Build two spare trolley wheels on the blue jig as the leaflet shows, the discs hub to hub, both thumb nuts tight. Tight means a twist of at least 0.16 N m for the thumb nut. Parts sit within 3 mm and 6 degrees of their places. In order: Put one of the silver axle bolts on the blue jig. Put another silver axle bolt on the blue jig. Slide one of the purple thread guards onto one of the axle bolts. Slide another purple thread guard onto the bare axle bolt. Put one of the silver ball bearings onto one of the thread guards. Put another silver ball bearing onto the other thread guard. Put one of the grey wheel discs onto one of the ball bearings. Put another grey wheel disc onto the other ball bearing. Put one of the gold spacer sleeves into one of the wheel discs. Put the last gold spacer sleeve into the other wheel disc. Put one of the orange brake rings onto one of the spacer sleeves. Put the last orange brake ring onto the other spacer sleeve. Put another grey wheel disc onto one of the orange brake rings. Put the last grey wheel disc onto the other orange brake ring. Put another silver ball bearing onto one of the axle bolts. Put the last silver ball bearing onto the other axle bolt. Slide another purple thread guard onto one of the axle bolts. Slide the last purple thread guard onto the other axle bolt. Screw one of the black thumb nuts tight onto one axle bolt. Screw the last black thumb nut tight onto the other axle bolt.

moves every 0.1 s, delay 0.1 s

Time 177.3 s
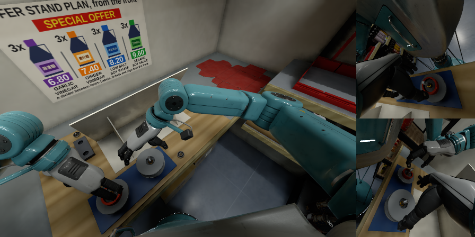C549 R475600298501600501408501461096t515482620i521611621m504611623e566565312 L448599273497600501405496530068t515495624i521412625m504412625e381583241

hold
R506499503497503499500 L489500506500499500500t500505500i500495500m500494500
R514497507493507498500 L476500511500498500500t500503500i500497500m500497500
R521497510490511497500 L464501516500497500500t500508500i500493500m500492500
R524498512489513497500 L458501520500497500500t500503500i500498500m500498500
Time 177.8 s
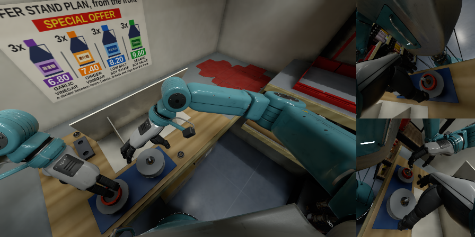C549 R478599300502600496406501466096t515483621i521611621m504611623e568565312 L443599275497600501404497529075t515498625i521408625m504408625e379581239

R526499513488513497500 L455502522500497499500t500507500i500493500m500493500
R527500514487513497500 L454503522500497499500t500503500i500497500m500497500
R528503514487514498500 L454505521500497500500t500507499i500493500m500492500e492487495
R527506513487514499500 L454506521500497501500t500503500i500497500m500497500e492485498
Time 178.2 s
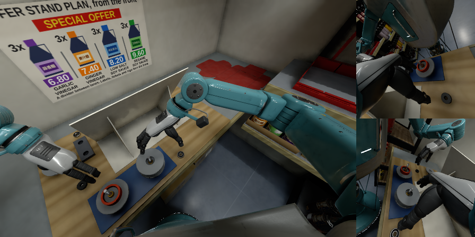C549 R489599304504597478401500484096t516483621i521611621m504611623e579566310 L425600284499600501403498524088t515504625i521402626m504402625e374575233

R526509513487513499500 L454508521500496501500t500507499i500493499m500492500e495489502
R525512512488513500500 L455509522500496500500t500510496i500491496m500489497e498493505
R520514510490512500500 L456512521500497500500t500511495i500487494m500488496e498492509
R514512507492509500500 L456514521500497500500i500492496e500494512
